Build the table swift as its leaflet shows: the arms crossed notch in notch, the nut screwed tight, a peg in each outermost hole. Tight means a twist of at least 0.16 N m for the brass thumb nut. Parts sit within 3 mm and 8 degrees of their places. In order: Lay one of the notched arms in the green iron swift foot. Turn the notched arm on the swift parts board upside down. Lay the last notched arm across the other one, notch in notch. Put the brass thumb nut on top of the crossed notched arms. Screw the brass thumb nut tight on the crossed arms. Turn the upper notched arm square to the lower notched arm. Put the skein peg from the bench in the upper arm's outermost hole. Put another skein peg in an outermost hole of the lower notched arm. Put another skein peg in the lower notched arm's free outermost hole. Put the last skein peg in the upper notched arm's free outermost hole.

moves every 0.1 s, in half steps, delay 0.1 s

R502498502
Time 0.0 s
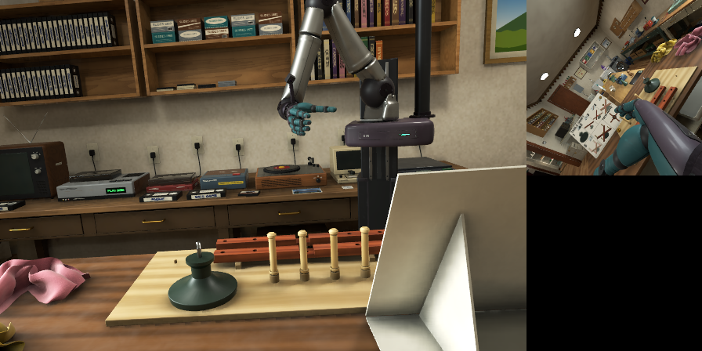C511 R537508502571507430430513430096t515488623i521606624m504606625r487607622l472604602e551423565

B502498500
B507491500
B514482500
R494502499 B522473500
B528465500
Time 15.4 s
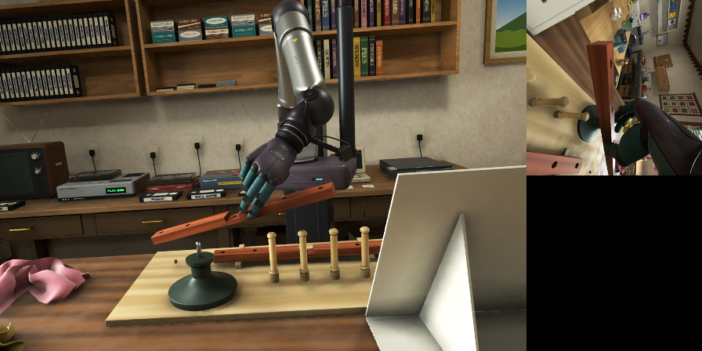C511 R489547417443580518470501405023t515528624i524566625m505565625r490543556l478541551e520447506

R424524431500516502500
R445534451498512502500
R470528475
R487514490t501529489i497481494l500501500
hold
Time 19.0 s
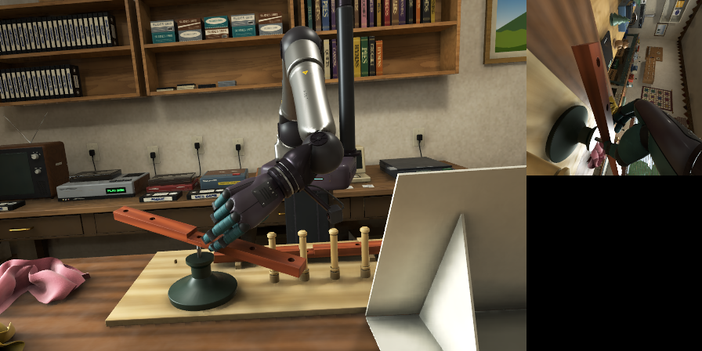C511 R476555402425557532461500408023t516528624i523566626m505564625r490543556l478542551e524468482

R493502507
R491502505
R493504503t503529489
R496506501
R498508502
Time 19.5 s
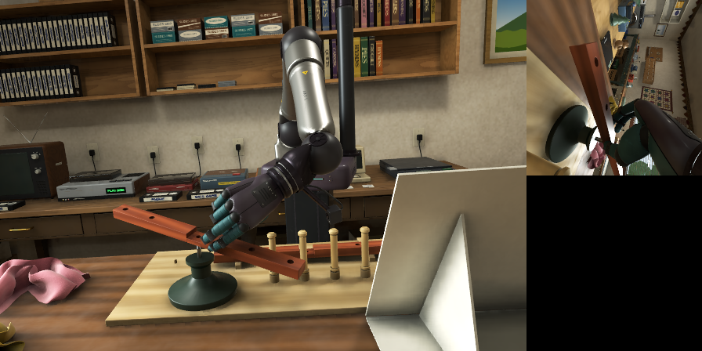C511 R476555403424557532461500408023t516528624i523566626m505564625r490543556l478542551e524468482

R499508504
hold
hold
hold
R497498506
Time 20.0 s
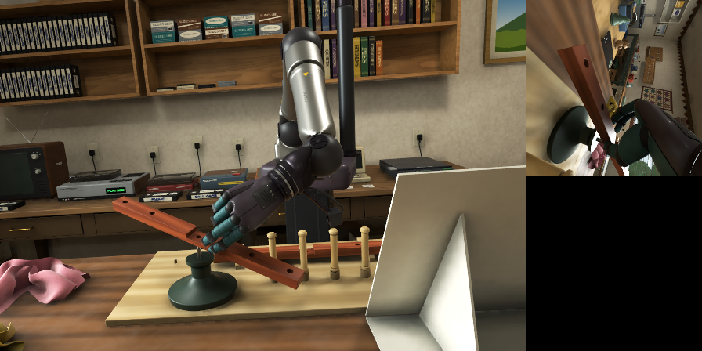C511 R476556402424557532461500408023t515527624i523566626m505564624r490543556l478542551e524468482

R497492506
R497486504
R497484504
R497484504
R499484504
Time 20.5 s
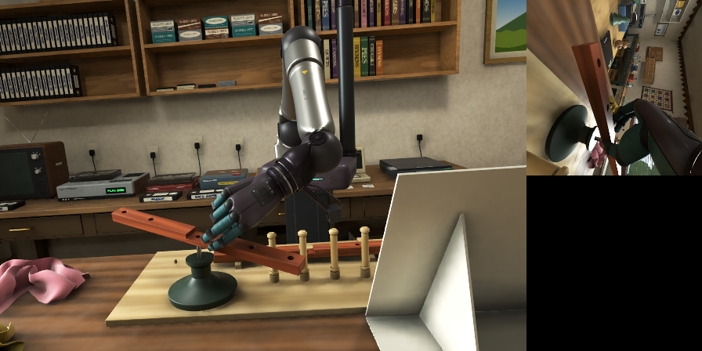C511 R476555403425557532461500408023t515528624i523566626m506564625r490543556l478542551e524467482

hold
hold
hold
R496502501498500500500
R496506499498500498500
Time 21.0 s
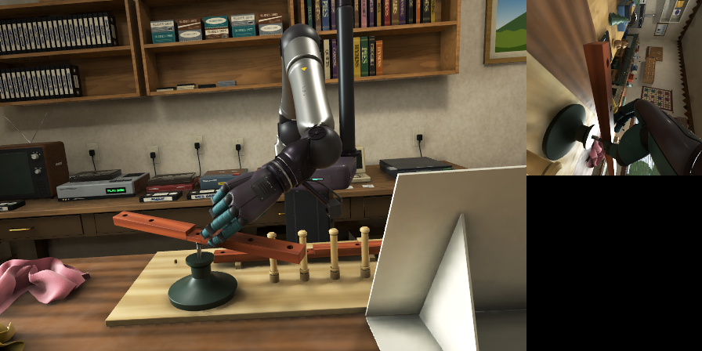C511 R476553403425558532461500408023t515528624i523566626m506564625r490543556l478542551e524466483

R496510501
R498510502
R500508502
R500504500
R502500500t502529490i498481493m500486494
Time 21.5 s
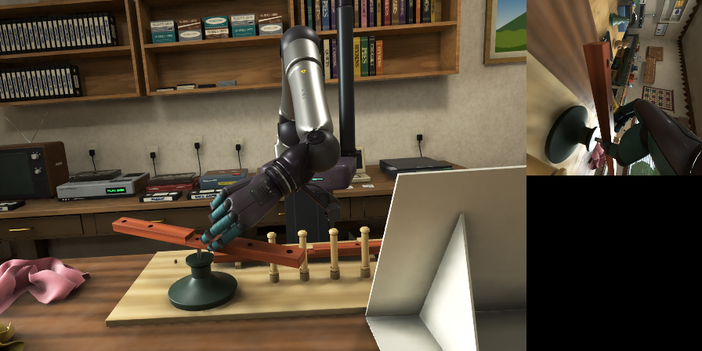C511 R475555402425558532461500408023t515528624i523566626m506564625r490543556l478542551e523467482

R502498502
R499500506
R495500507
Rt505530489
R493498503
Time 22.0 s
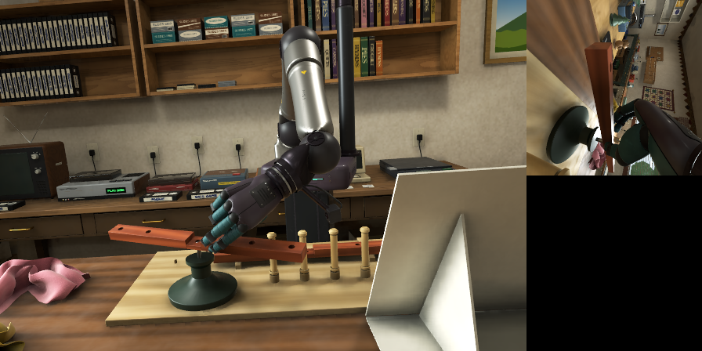C511 R475556403425559532461500408023t513527624i524565625m507564625r490543556l478542551e524467482

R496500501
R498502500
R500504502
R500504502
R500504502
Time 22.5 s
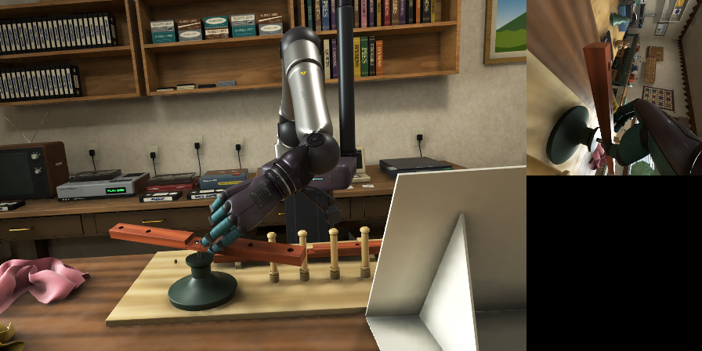C511 R475556402425558532460500408023t514527624i524565625m507564625r490543556l478542551e524468482

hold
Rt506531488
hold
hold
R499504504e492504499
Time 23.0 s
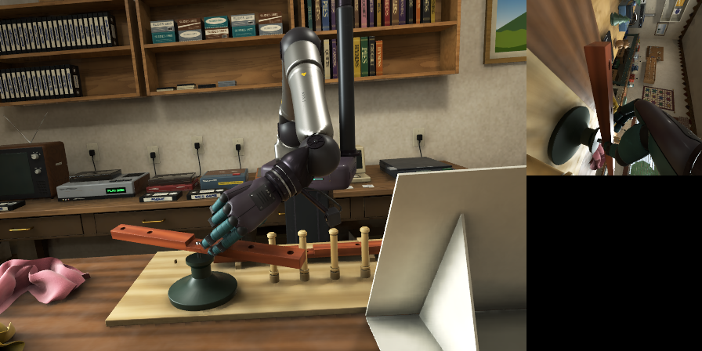C511 R475557402425558532460500408023t515527624i524565625m507564625r490543556l478542551e524468482

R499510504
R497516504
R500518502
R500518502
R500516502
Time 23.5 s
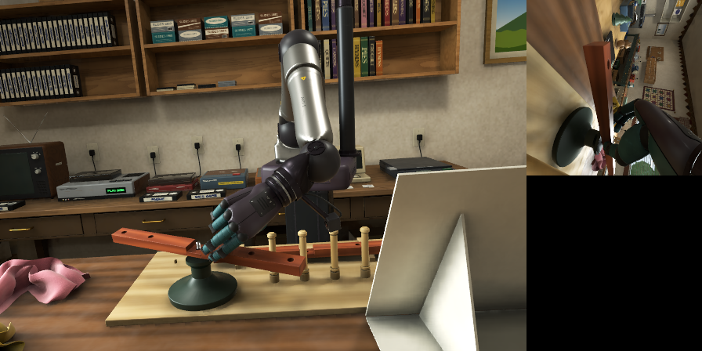C511 R475560402425558532461500408023t515527624i524565625m506564625r490543556l478542551e523470481

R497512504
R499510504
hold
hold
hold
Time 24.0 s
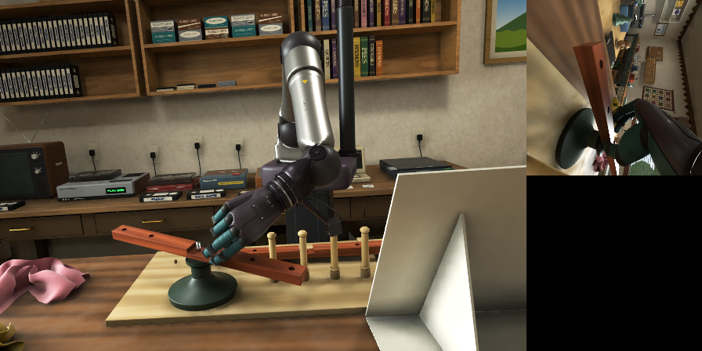C511 R475561402425558532461499408023t515526624i524565625m506563625r490543556l478542551e523471480

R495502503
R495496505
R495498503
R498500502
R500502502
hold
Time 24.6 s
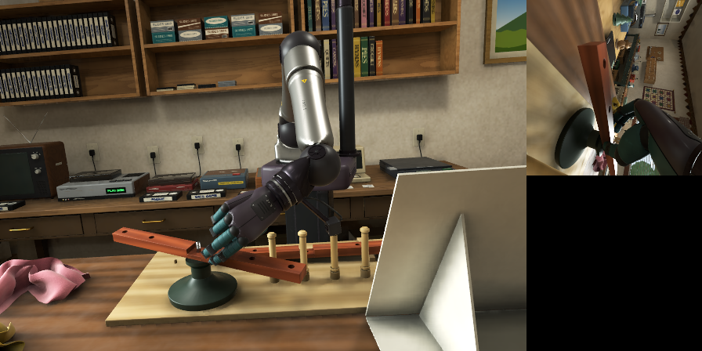C511 R475561402425558532461500408023t516527624i524565625m506563625r490543556l478542551e523471480

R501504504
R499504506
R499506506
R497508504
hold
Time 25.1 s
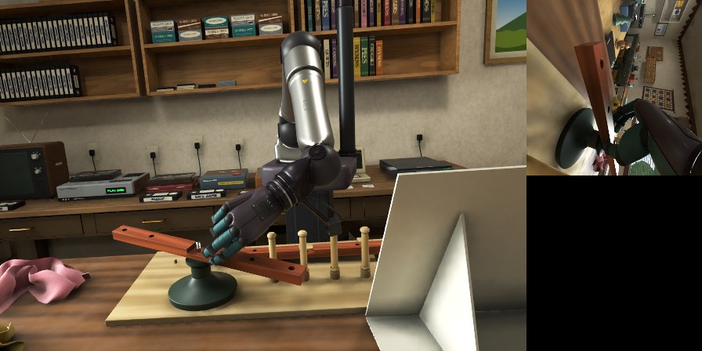C511 R475561402425558532461499408023t516527624i524565625m506564625r490543556l478542551e523471480

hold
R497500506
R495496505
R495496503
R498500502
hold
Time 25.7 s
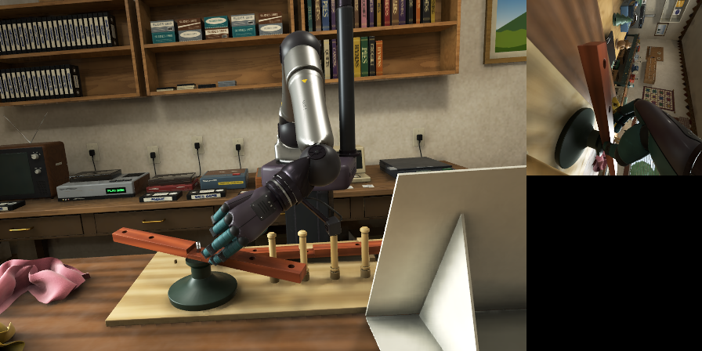C511 R475561402425558532461500408023t516527624i524565625m506564625r490543556l478542551e523471480

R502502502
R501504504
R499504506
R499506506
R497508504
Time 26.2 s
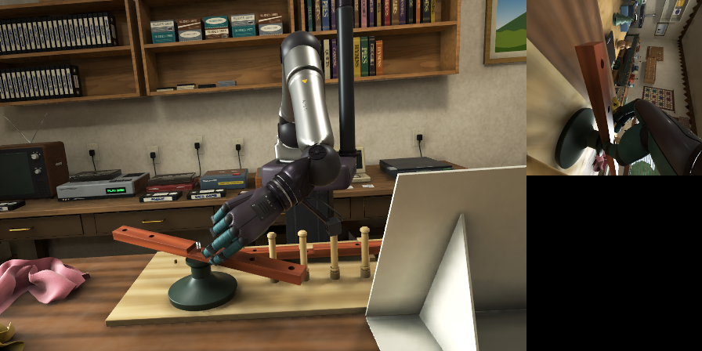C511 R475561402425558532461499408023t516527624i524565625m506564625r490543556l478542551e523471480

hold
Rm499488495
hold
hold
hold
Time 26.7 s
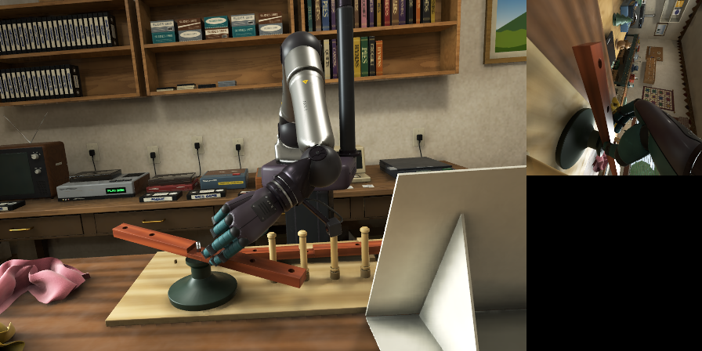C511 R475561402425558532461499408023t516526624i524565625m505563625r490543556l478542551e524471480

R497500506
R495494505
R495496503
R498498502
R500500502
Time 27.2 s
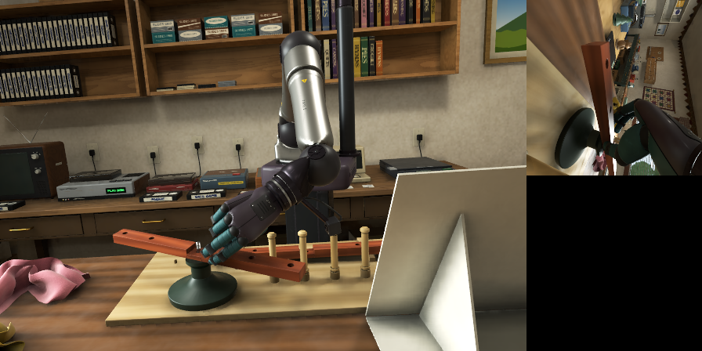C511 R475561402425558532461500408023t516527624i524565625m505563625r490543556l478542551e523471480

R502502502
R501502504
R499504506t503531488
R499506506
R497506504
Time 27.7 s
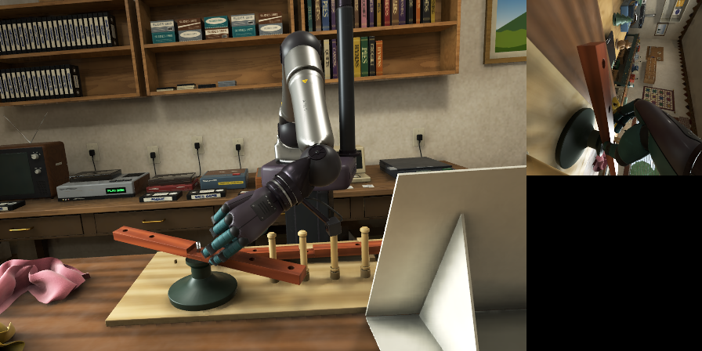C511 R475561402425558532461499408023t516527624i524565625m505564625r490543556l478542551e523471480

hold
R497506504
hold
hold
R497500506
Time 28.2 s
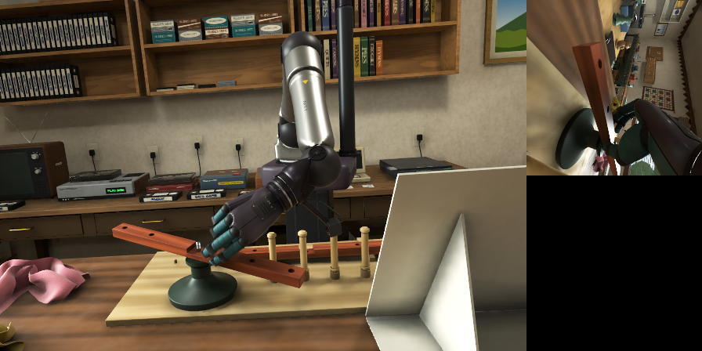C511 R475561402425558532461499408023t515527624i524565625m505563625r490543556l478542551e524471480

R495496505
R495496503
R498498502
R500500502
R502500502
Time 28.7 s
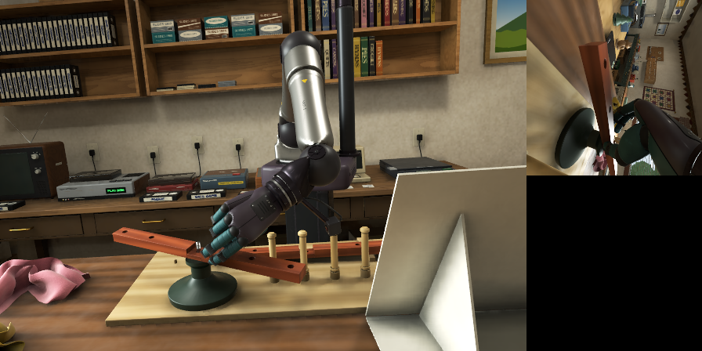C511 R475561402425558532461500408023t515527624i524565625m505563625r490543556l478542551e523471480

R501502504
R499504506
hold
R497506504
hold
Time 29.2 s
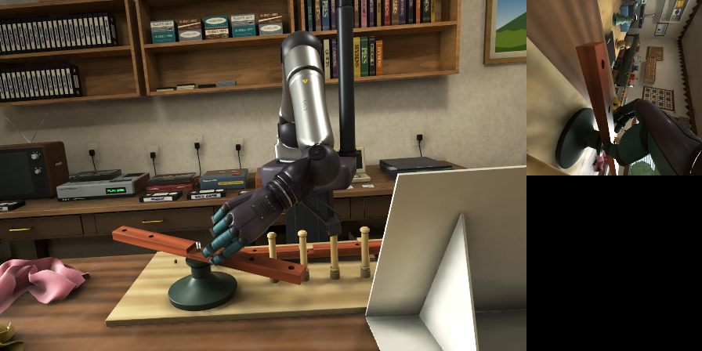C511 R475561402425558532461499408023t515527624i524565625m505564625r490543556l478542551e524471480

hold
hold
R497502504499500494500
R497498504496500487500
R497496504495500483500
R499496504493500483500
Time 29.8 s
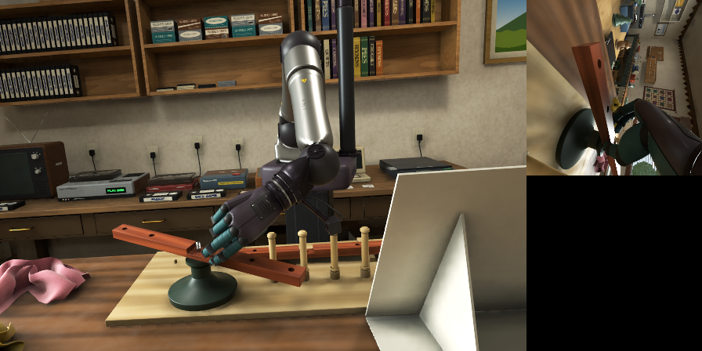C511 R475561402427560531461499408023t515527624i524565625m505563625r490543556l478542551e523470481

hold
hold
R502500502
Rt502531488m501489495
hold
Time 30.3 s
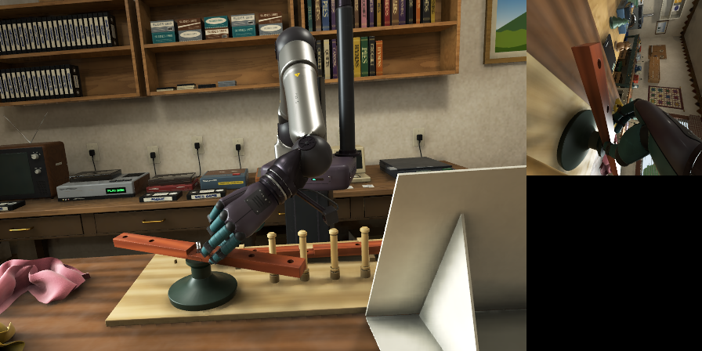C511 R475561402431566529460499408023t515527624i524565625m505564625r490543556l478542551e521468482

Rt502524492i498486495m500491496
Rt501508498i499495499m499497499
Rt500499500i500501500m499501500
Rt500497500i500503500m500503500
Rt500495500i500505500m500506500
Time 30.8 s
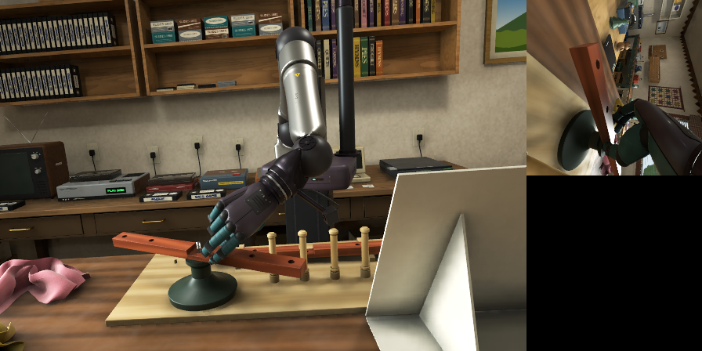C511 R475561402431566529460499408025t515525624i524566626m505564625r490543556l478542551e521468482

Rt500489500i500512500m500514501r500498504l501498502
Rt500491500i500509500m501511501r500499503l500499503
Rt500495500r500498507l500499504
Rt501500500r500500504l500499503
Rt500501500r500500504l501498504
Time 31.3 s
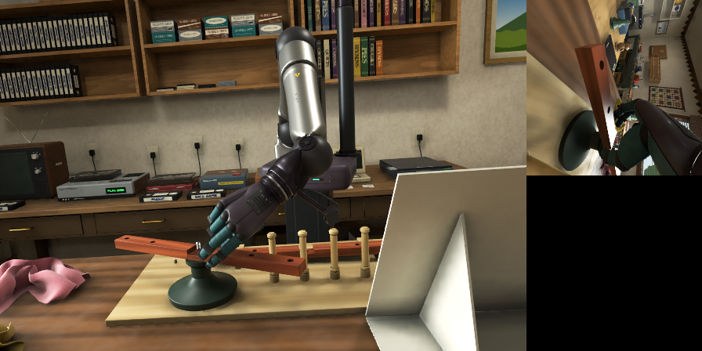C511 R475561402431567529461500408048t515515624i524577625m506577626r490542560l478541554e521468482

Rt500501500r500500502
Rr500500502l501499503
R498492502
R498472502r500499501
R499452508500498500500r500499501
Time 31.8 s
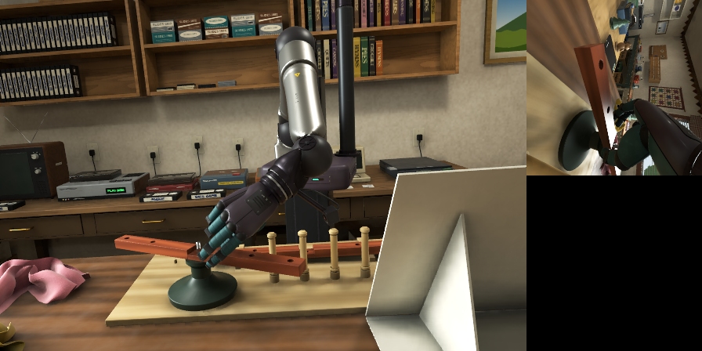C511 R475561402431567529461500408047t515516624i524578625m506578626r490541565l479539559e521467483

R504446537500488500500
R509458570500478502500r500500501e500430567
R514488601500468502500e504426576
R518518618502464502500e509436572
R519538623502464502500e511452558
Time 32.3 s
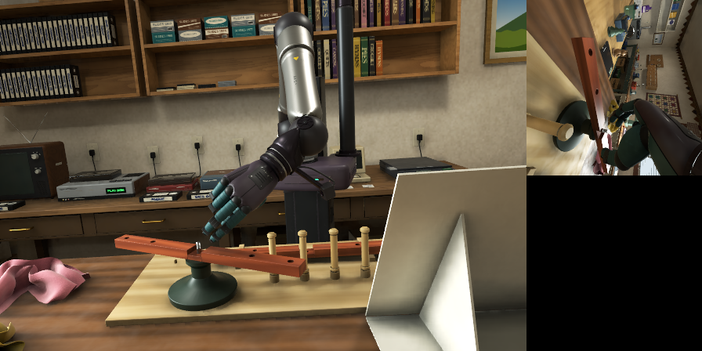C511 R477552412428566521471499404047t515516624i524578625m506578626r490540566l479539559e521456493

R518544614502466502500
R513540597502472500500
R512532579502476500500
R506518550
R502508525500492500500
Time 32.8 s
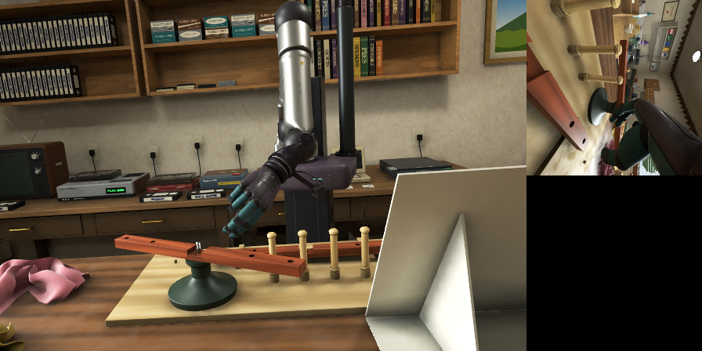C511 R480561434424565503496500400047t515516624i524578625m506578626r490540566l479539559e522448504

R499502508
R499500504500500500500
hold
R500498502
hold
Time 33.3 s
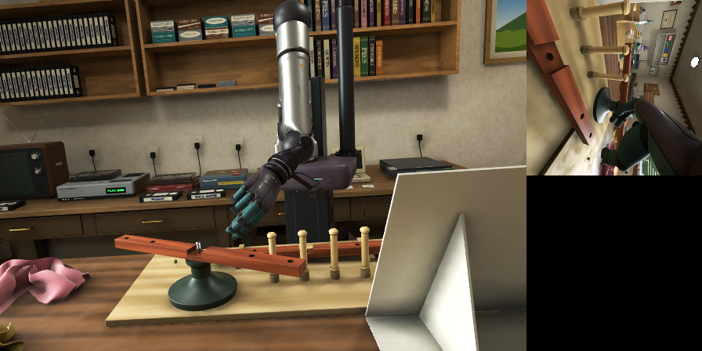C511 R481562437424564501499500400047t515516624i524578625m506578626r490540566l479539559e521447504

hold
Rt500497501i499504501m500495498
Rt500489502i497513502m499480487
Rt500479500i495519500m499472471
Rt500477498i494521498m500473458
Rt500483497i494515497m501487465
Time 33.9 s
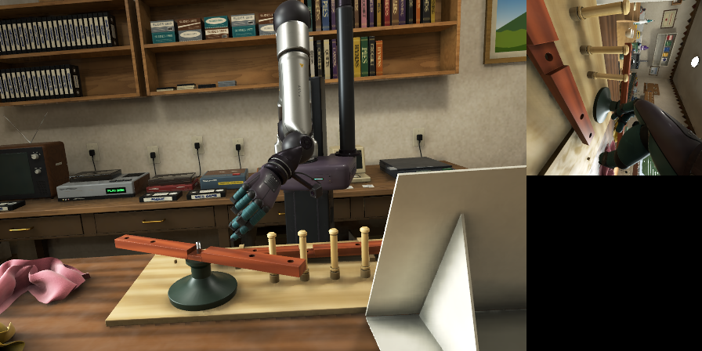C511 R481562437424564501499500400054t515505626i521591627m505557611r490540566l479539559e522447504

Rm501496480
Rm501500492
hold
hold
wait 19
R481522503t500510501i500495501
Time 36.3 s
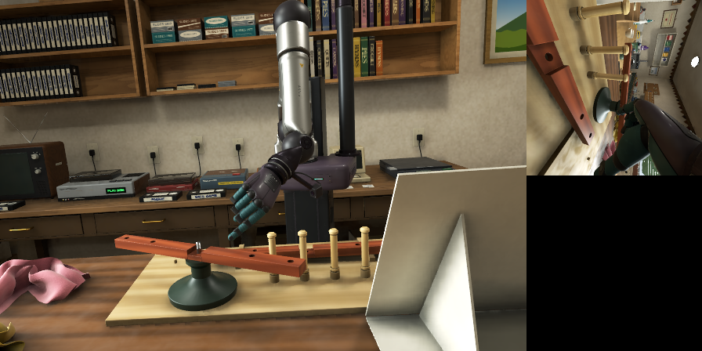C511 R481562437424564501499500400071t515488623i515604624m507544574r490540566l479539559e522447504

R467544505t500516501i500488501
R459562504t500515501i500488501
R463566502t500513500i500493499
R475558504t500514500i500492499
R485546504t500507500i500491499
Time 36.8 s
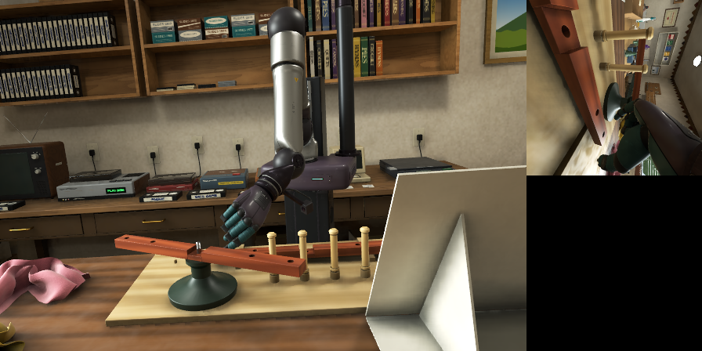C511 R474573437423564501498500400045t515507624i515589626m507544574r490540566l479539559e518453497

R493528503t500505500i500490500
Rt500503500i500495500
Ri500496500
Rt501513498i501487498m500500498r500500498l500501499
Rt500503500i500495500m499500500r500500499l500501500
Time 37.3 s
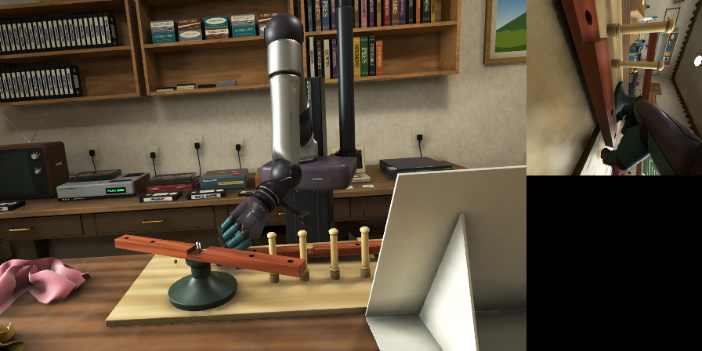C511 R473577437423564501499500400030t515516624i515578625m507544574r490540566l479539559e515458492

Rt500502500i500497500r500500501l500500501
Rt499501501i499498501m500500501r500500501
hold
Rt500504500i500496500
Rt500505500i500495500
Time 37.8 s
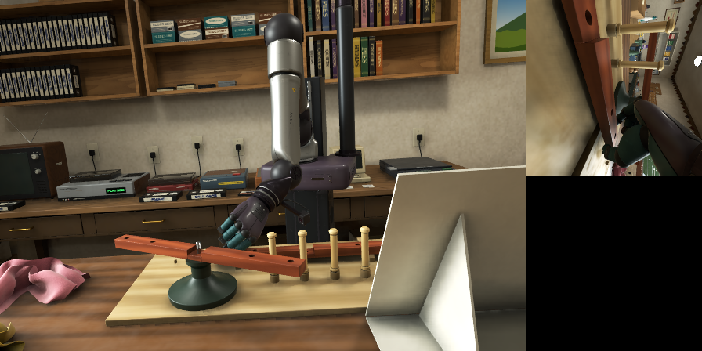C511 R473577437424564501499500400020t515522624i515570625m506544574r490540566l479539560e515458492

Rt500505500i500495500
Rt500504500i500495500
Ri501496499l500500499
Rt501510497i502490497m500500497r500500497l500501498
Rt501517495i502484495l501500497
Ri502484495m500500497r500500497l501501497
Rt501517495i502483495m500500497r500500497
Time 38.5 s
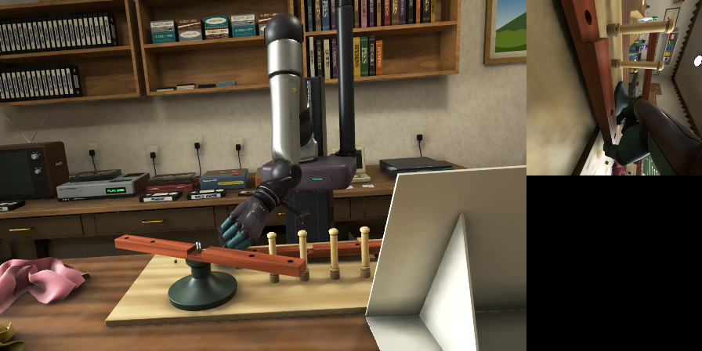C511 R473577437424564501499500400014t515526624i516566625m507544572r490541564l479539558e515458492

R500494502m500500497r500500497l501500498
R502478502m500500497r500500497l500500498
R504456503m500500497r500500497l500500498
R508424503500500502500
R514396502m500500497r500501497l500501498
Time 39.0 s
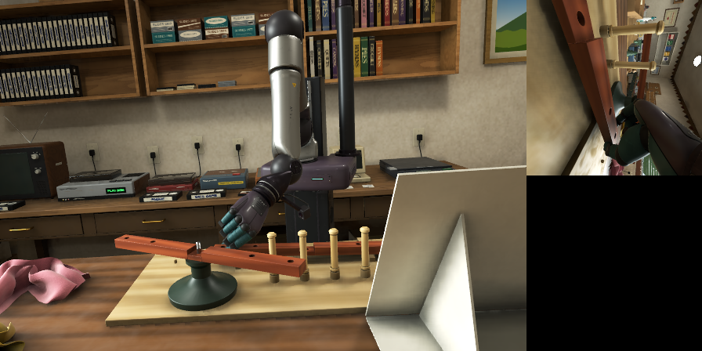C511 R473573437423564501499500400014t515527624i515566625m507544567r490540559l479540554e516455494

R526364502499500504500
R538340500499500504500m500500497l500501498
R559322501499500504500
R579316500499500504500m500501498r499501499l500501499
R601318502501500504500
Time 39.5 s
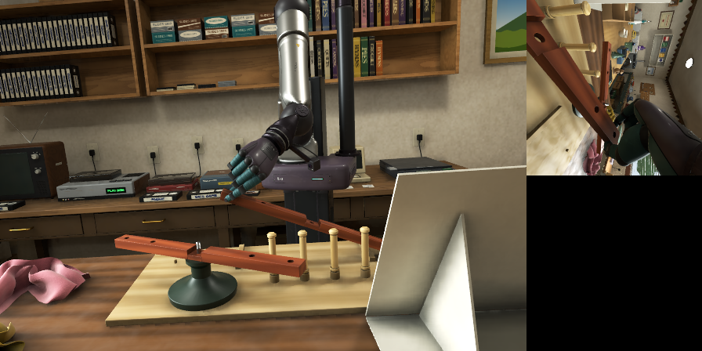C511 R481540437421562500499499400013t515527624i515566625m507544563r490541557l478541551e523440518

R617326502501500504500
R635340501501500504500
R650354501501502504500
R664372502501502504500
R672388501501502504500
